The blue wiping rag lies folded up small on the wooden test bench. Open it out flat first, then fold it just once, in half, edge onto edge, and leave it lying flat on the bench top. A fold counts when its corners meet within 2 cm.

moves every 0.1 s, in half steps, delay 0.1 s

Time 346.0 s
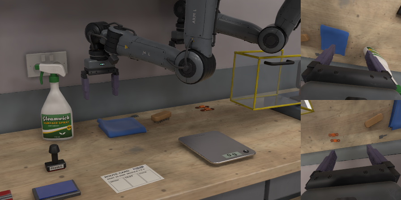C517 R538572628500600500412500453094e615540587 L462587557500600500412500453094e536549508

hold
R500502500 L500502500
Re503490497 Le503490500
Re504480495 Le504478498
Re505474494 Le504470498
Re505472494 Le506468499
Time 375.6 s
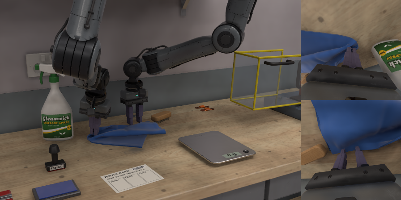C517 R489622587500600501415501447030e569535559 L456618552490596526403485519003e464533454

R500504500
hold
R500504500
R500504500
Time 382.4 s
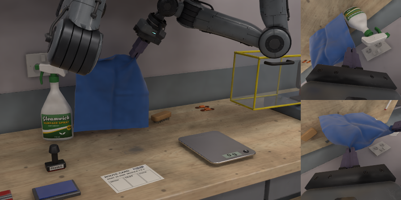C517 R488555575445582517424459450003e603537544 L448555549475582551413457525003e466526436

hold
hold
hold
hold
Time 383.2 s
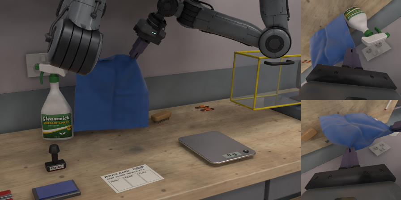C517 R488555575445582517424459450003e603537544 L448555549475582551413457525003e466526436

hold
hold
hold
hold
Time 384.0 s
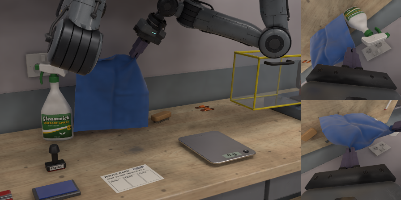C517 R488555575445582517424459450003e603537544 L448555549475582551413457525003e466526436

hold
hold
hold
hold
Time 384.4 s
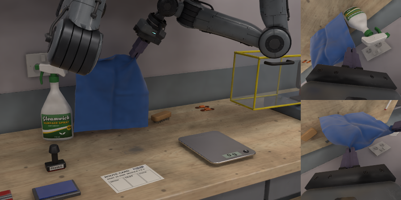C517 R488555575445582517424459450003e603537544 L448555549475582551413457525003e466526436

hold
hold
hold
hold
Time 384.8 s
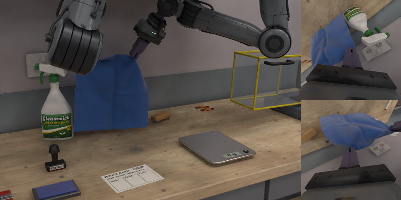C517 R488555575445582517424459450003e603537544 L448555549475582551413457525003e466526436

hold
hold
hold
hold
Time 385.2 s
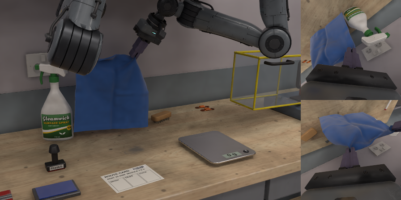C517 R488555575445582517424459450003e603537544 L448555549475582551413457525003e466526436

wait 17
R505514491498498499500 L506512492
R508528484497498497500 L512526482
R508534478 L511532470499500502500
R512536479496500499500 L514536470497500500500
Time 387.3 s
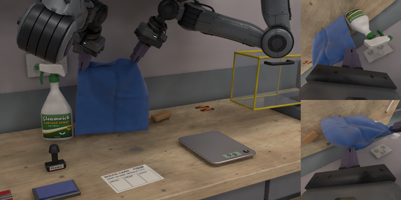C517 R489559572445582515424459450003e604537544 L450559547475582551413458526003e455518431

R519546474494498498500 L520548462e472464477
R521558458493498496500 L523558449496500499500e495474475
R527564455494498495500 L524562445496500499500e503480477
R525564453492498494500 L525562451494500498500
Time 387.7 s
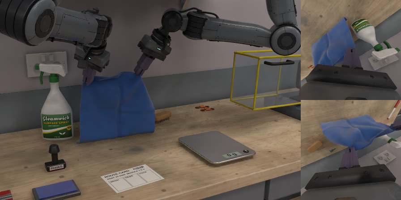C517 R494572564448585511423459450003e613534548 L455571536476584548413459527003e446508424

R528564448489498494500 L528564448493500496500
R528562448491498495500 L528564448495500496500
R529562449491496495500 L528564450495500496500
R528562450492498494500e515494494 L529562452493500496500
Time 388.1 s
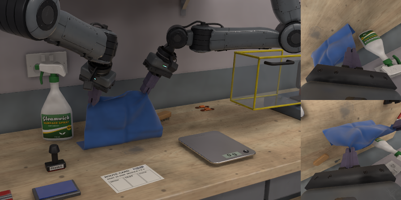C517 R500586553451587504423459452003e618533545 L461586525478587545412463529003e450506420

R526562449492498494500e509496495 L528560450493500496500
R525560453492498494500e506498489 L527560452493502496500
R527558452492498491500 L525558453493502496500
R525556453492498491500 L527556455494500495500
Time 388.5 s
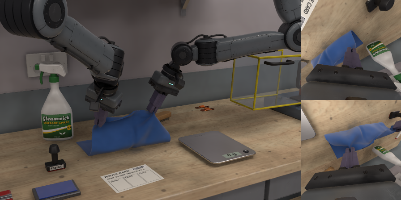C517 R506600542457590498421461453003e619532543 L467599514480590540411467531003e454506418

R524554455494498492500 L527556455492500494500
R525554453495500491500 L525554453491500495500
R526550456495500491500 L524548455493500496500
R523544459495498491500 L523544457494500495500
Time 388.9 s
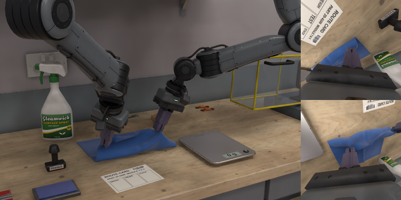C517 R511611532463593494419464454003e618532539 L472611504483592534410472532003e457507417

R522538461495498491500 L522538461492502494500
R519532461496500492500 L520534462492502494500
R519526467496500492500 L518528468494500495500
R516520474498500493514 L516520474495500496514
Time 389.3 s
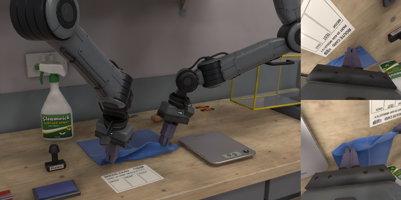C517 R515618525468594491417468454003e617533537 L476618497487594530409477534003e459507417

R508510484498500496509 L508510484497500497509
R504502493498500499519 L505502491498500499519
R503498497 L503498497
R503496497501500498513 L503494497500500500513
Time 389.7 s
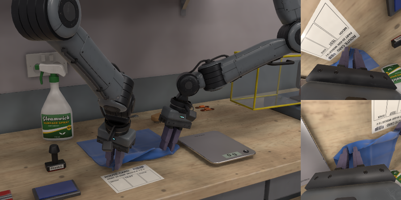C517 R517620521471595490416469454017e617533535 L478620493488595529409478534017e459507416

R503490497500500497500 L501490496498496499500
R503482500501500496512 L500484497497488495517
R507474501503500490500 L501474498492478491500
R507470501506500487500 L503468497490470487500
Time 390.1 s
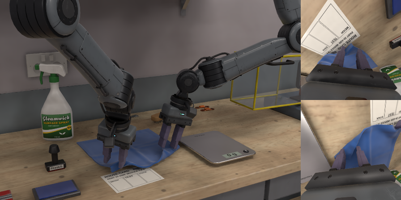C517 R518616521475596491415474454035e617533536 L479616493489596525405483526036e459505415

R510472498506500487500 L503472497490466487500
R511480496505500488500 L503480500490466490500
R514488496503500490500 L506486502492466491500
R514490496502500491505 L506490502494464492505
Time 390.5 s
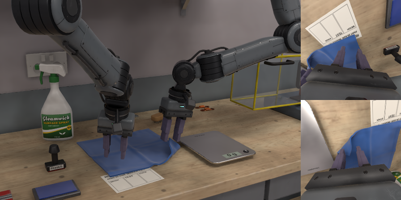C517 R520611520484598494413483453035e615534540 L479611492493598516400492501036e462505413

R512492495502500491500 L506492502495464491500
R514494496503500490500 L506494502495464491500
R512492495503500490500 L503492503494464492500
R512492495504500493505 L506492502494464492505
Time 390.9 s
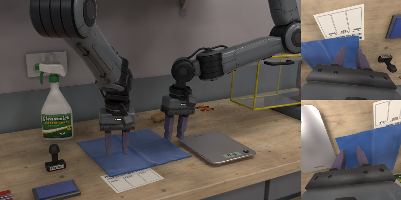C517 R523610519490599496412489453040e613534543 L480610493495599510403498477040e468506412

R514492493504500493497 L506492502494464492497
R512494495502500491500 L506494502495468493500
R507496498 L504496501497482497500
R501498498500498500507 L500498500498494499507
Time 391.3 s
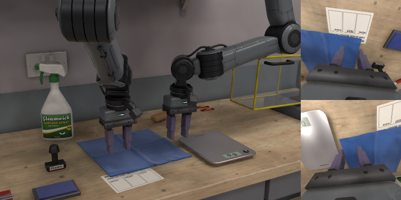C517 R526608518495600498412495453039e611535548 L482608493498600505411501454039e479507412

hold
R500500500500500500500
hold
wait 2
R508534484502498494500 L506536487496498499500
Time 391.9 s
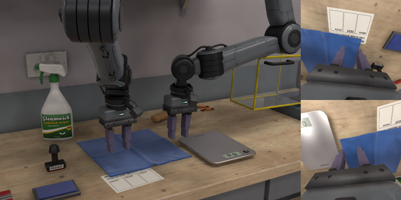C517 R526608518495600498412495453037e611535548 L482608493499600505412501453038e480508412

R515566469506496489500 L510568475490498497500
R514568473 L509568479
R506554489 L505554491
R504530495 L503530497500498500500
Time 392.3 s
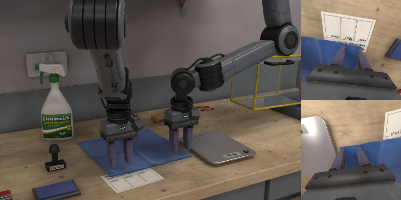C517 R528619513500600500413500451037e607536544 L483619489500600500412500452038e482512415

L501508498
R499500502
L500500500
hold
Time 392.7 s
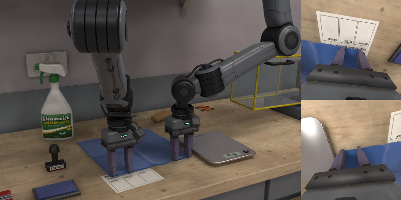C517 R528623513500600500413500451037e606536542 L483623489500600500413500451038e482513417

R500502500 L500502500
R500504500
R500506500 L500504500
R501506498 L500504500
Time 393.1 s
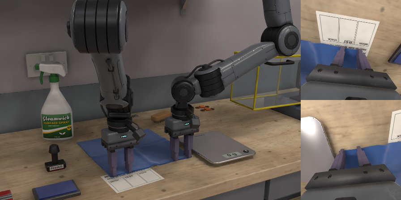C517 R528624513500600500413500451037e606536542 L483623489500600500413500451038e482513417

R501504498 L500504500
R500504500 L500504500
hold
R501504498500500500490 L500502500500500500490
R497504497500500500490 L502502501500500500490
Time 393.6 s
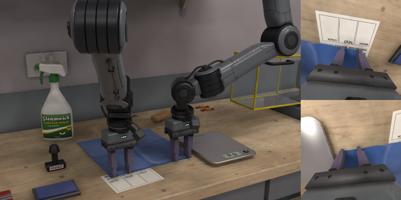C517 R528624513500600500413500451037e606536542 L483624489500600500413500451038e482513417

R495504496498500499490 L504504501500500500490
R495504496 L506502502500500500490
R497504497500500500490 L506502502500500500490
R497504497500500500490 L507504504500500500490
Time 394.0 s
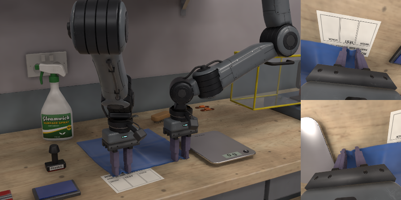C517 R527624512500600500413500451021e605536541 L484624490500600501413500451028e482514417

R497504497500500500491 L506502502500500500490
R495504496500500500491 L506502502
R497506497500500500495 L506502502498502499490
R495506496500500500495 L506502502498502499491
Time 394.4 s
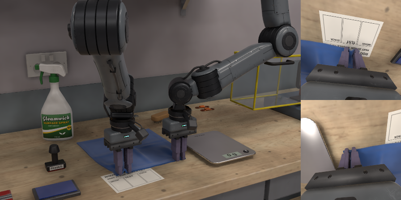C517 R526624512500600500413500451007e604537541 L485624490500600501413500451018e482514418

R495504496 L507504504500500500491
L504504501500500500491
L501502498500500500495
L501502498500500500495
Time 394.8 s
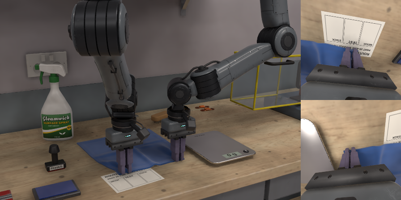C517 R525624511500600501413500451007e603537540 L486624491500600500413500451010e482514418

L501504498500500500495
hold
hold
hold
R493476512 L492476509498500499500
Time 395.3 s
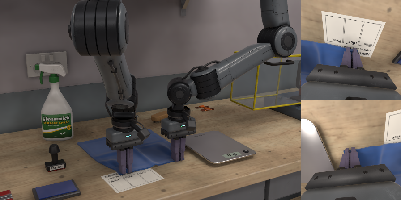C517 R525624511500600500413500451007e603537540 L486624491500600501413500451008e482514418

R486446527499498502500 L484448523
R477434541 L477434538
R476434548 L473434545
R470438556 L467438553
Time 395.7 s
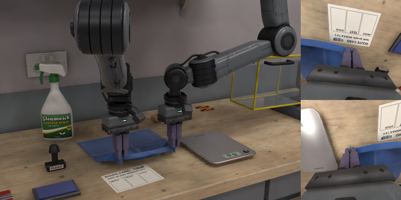C517 R521611519499600500413499451006e604537546 L482611498500600500413500451008e485514418

R466446563 L462446562
R462462572 L459462569
R458480577 L458482574
R458504574 L458504574
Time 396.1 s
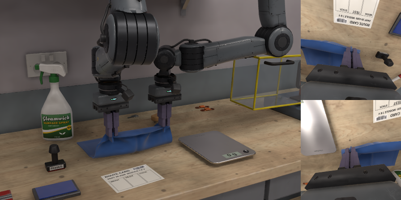C517 R513602534499600499413499451006e601537547 L473602513500600500413500451008e498523430

R461524566501500498500 L460524568
R466540557 L463538558
R469546550 L469546550
R476546542 L476546542
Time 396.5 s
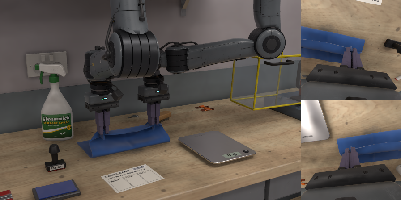C517 R505610547500600499413500451006e594538542 L465610527500600500413500451008e494532445

R481544536 L479544535
R482542532 L483542530
R484538526 L484538526
R490522515 L490522515
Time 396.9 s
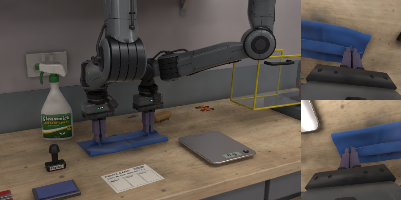C517 R502618554500600499413500451006e588538541 L462618533500600500413500451008e489534451

R498506506
L501500498
hold
R500500500500500500505
R502498501
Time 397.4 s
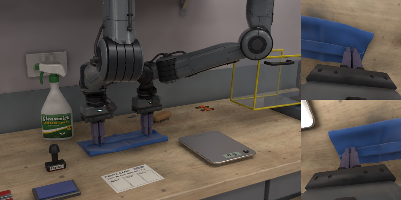C517 R501620555500600500413500451006e586538540 L461620534500600500413500451008e487535453

R500496503500500500508 L497498500500500500506
R502496504
R503498503500500500512 L496496499500500500513
R504498501
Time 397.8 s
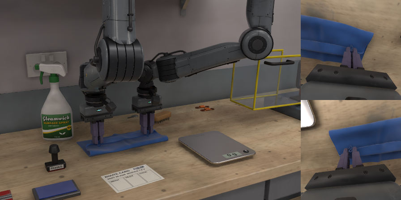C517 R501619556500600500413500451020e587538540 L461619534500600500413500451012e488535454

R502496501500500500506 L497496497499500502508
R502490501 L497490500
R502482501 L497482497
R508474496 L501476493
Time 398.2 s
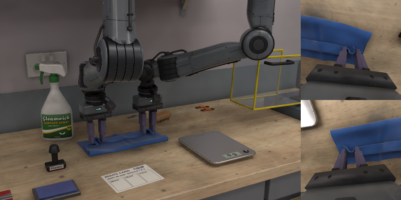C517 R502617556500600500413500451027e588538541 L460617534500600500413499451027e488535453

R512470489 L504470485
R516474477 L513474475
R520484470500500500504 L515484469500500500504
R515494479 L511494478
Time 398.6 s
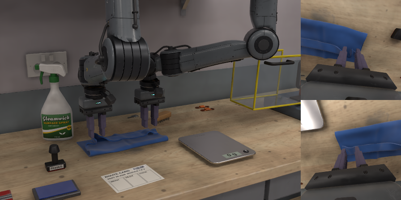C517 R505612553500600500413500451027e593538541 L461612530500600500413499451027e492533448

R505498494 L504498493
hold
R500500500500500500497 L500500500500500500504
L501500498500500500497
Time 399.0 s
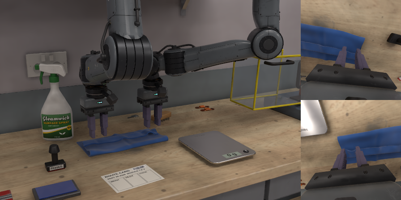C517 R506611551500600500413500451031e594538542 L462611528500600500413499451031e492532447

L500500500
R499500502
hold
hold
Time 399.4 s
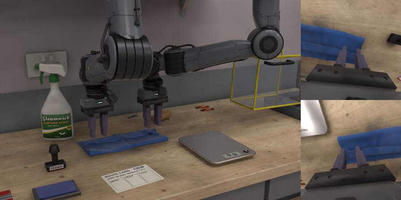C517 R506611551500600500413500451028e594538542 L462611528500600500413499451028e492532447

R501524493501502498500 L506526499501498498500
R500548487503502500500 L508548499
R496546499505500504500 L498546506504500501500
R490532518508500506500 L486532520509500505500
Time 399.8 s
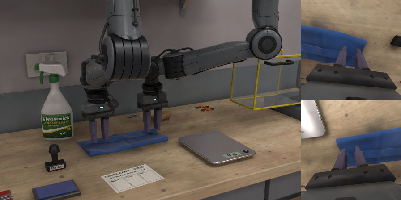C517 R506618549500600501413500451028e592538541 L463618528500600500413500451028e489533447

R485516534515500510500 L477516531515500510500
R481504542520500511500 L472504537521500512500
R482498544516500508500 L472498537516500508500
R482494544509500505500 L471494538509500505500
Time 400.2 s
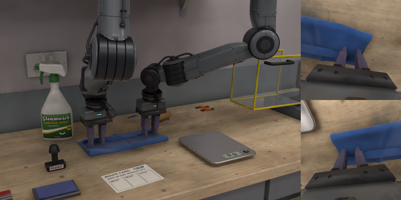C517 R503621557493599513413500451028e591538547 L458621535493599512413500451028e483533447

R482490544503500503500 L471488538505500504500
R481486542502500501505 L474486535502500501503
R485478534500500503500 L479478532
R488466527497500503515 L487466525503500500516
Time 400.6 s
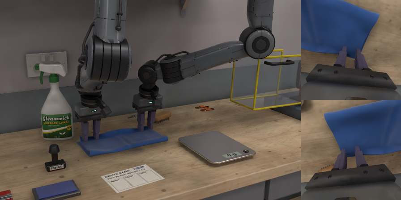C517 R499618567491598516413500451028e589538549 L452618543492599515413500451028e481535453

R498446506494500508500 L504446511504500501500
R503426490489498514513 L518428497504500501529
R508416481487498515500 L526416490506500499500
R510418482489498514500 L527418489506500499500
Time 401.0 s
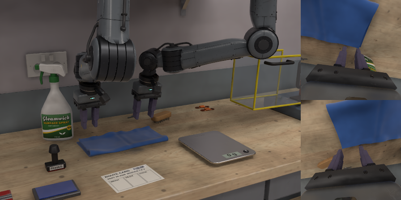C517 R498605567484598509413490451056e596538543 L454605545491598518413502451028e487534450

R506450489 L516450493504500501500
R501484496497500503500 L507484498
hold
hold
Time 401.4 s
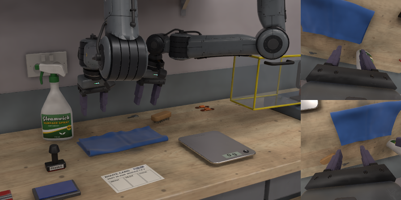C517 R499596565478597505414483451056e598538539 L457596544491597521413503451057e490533447

hold
hold
hold
hold
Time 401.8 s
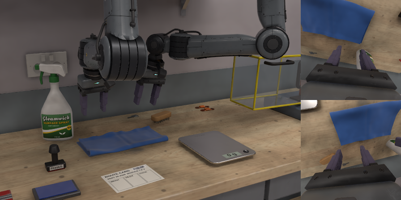C517 R499596565478597505414483451056e598538539 L457596544491597521413503451057e490533447

hold
hold
hold
hold
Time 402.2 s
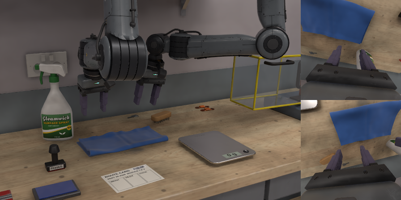C517 R499596565478597505414483451056e598538539 L457596544491597521413503451057e490533447

done
